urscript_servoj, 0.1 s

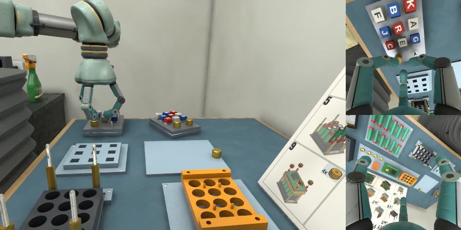R joints 120 53 -89 105 -119 140 92, 419 -292 1076, 0 0 -100, 0 100 0, 142, tips 0 -82 147, 71 41 147, -71 41 147. L joints 85 40 -85 134 -130 115 71, 356 146 847, 0 -1 -100, 96 27 0, 23, tips 0 21 133, 17 -9 132, -17 -9 132. Torso joints 264. Camera 456 -429 1025, 15 95 -28, 99 -15 4
servoj([2.1028, 0.9331, -1.5573, 1.8388, -2.0734, 2.4412, 1.6121]) # right
rq_move(0) # right
set_thumb([0.000, -0.082, 0.147]) # right
set_index([0.071, 0.041, 0.147]) # right
set_middle([-0.071, 0.041, 0.147]) # right
servoj([1.4833, 0.6903, -1.4821, 2.3300, -2.2651, 2.0033, 1.2419]) # left
rq_move(213) # left
set_thumb([0.000, 0.021, 0.133]) # left
set_index([0.017, -0.009, 0.132]) # left
set_middle([-0.017, -0.009, 0.132]) # left
set_torso([0.264])

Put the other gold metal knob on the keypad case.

servoj([1.5114, 0.5956, -1.4965, 2.1355, -2.2505, 1.9899, 1.1510]) # left
rq_move(208) # left
set_index([0.018, -0.010, 0.132]) # left
set_middle([-0.018, -0.011, 0.133]) # left
